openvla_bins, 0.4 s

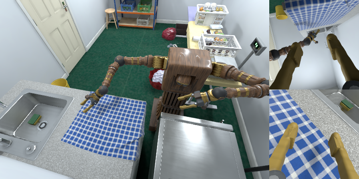R -393 138 953, -76 64 14, -48 -69 55, 60. L 300 87 784, -84 31 44, -3 79 -61, 49. Camera 1796, -4 -61 -79

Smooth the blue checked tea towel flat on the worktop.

127 146 147 125 127 132 154 128 128 128 128 128 128 124
